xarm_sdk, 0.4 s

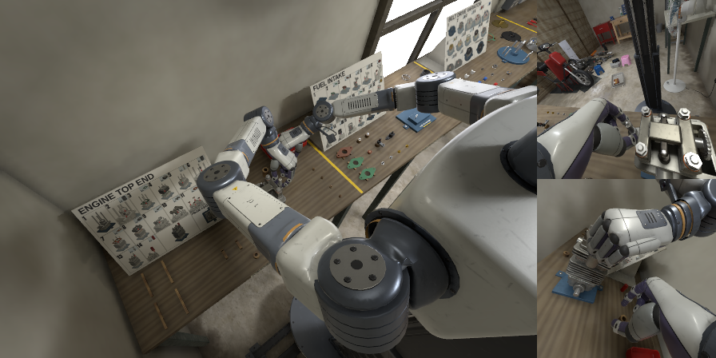R 542 -54 147, -1 24 -97, 27 94 23, 16, tips 23 25 125, 21 67 126, 7 44 74, -10 40 66, -21 39 60. L 455 38 188, -17 26 -95, 83 55 0, 1, tips 21 -36 125, 21 -61 125, 6 -43 74, -9 -40 66, -22 -40 60. Base. Camera 88 344 950, 44 -31 -84, -58 -82 0
right.set_servo_cartesian([542.2, -53.9, 147.0, 166.9, -4.3, 164.9])
right.set_gripper_position(140)
right.move_thumb(23.2, 24.8, 125.0)
right.move_index(20.5, 67.4, 125.9)
right.move_middle(6.6, 44.0, 74.3)
right.move_ring(-10.0, 40.2, 65.8)
right.move_little(-21.0, 38.7, 59.7)
left.set_servo_cartesian([455.5, 37.8, 188.0, 179.7, -18.0, 123.5])
left.set_gripper_position(10)
left.move_thumb(21.1, -36.1, 125.1)
left.move_index(20.9, -61.4, 124.8)
left.move_middle(6.4, -43.1, 73.9)
left.move_ring(-9.5, -39.8, 66.2)
left.move_little(-21.7, -39.5, 59.7)
base.move(0.0, 0.0, 0.0)

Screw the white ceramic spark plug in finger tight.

right.set_servo_cartesian([541.5, -54.2, 147.5, 166.8, -4.3, 164.9])
right.set_gripper_position(137)
right.move_thumb(23.1, 25.0, 125.0)
right.move_middle(6.5, 44.0, 74.4)
right.move_ring(-10.2, 39.9, 65.2)
right.move_little(-20.8, 38.7, 59.7)
left.set_servo_cartesian([449.2, 37.4, 188.1, 180.1, -18.0, 111.4])
left.set_gripper_position(0)
left.move_thumb(26.5, -58.2, 116.8)
left.move_index(20.2, -48.3, 119.9)
left.move_middle(6.4, -43.1, 73.8)
left.move_ring(-9.5, -39.9, 66.2)
left.move_little(-21.6, -39.5, 59.7)
